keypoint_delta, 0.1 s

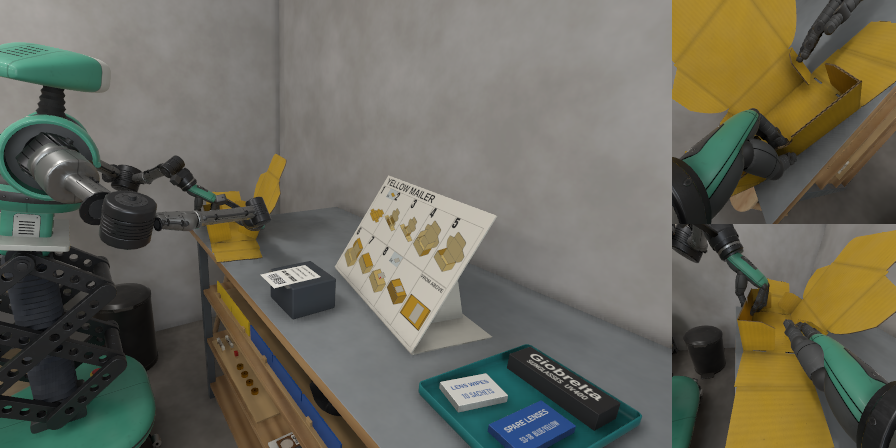R -295 413 1127, -45 87 22, 2 -23 97, 30, tips 55 104 74, 27 143 96, 4 153 102, -17 141 103, -40 123 85. L -435 407 1299, 0 100 0, -97 1 -26, 0, tips 19 -35 123, 20 -47 124, 5 -46 122, -12 -45 120, -27 -49 109. Base. Camera 1224, 1 29 96, 100 -4 0

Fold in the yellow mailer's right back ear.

R484496515495500494501501504t501500500i500500500m501500500r499504495 L500509501498500500498501501t500466483i499517491m500506497r500501500l500500500 B500500500
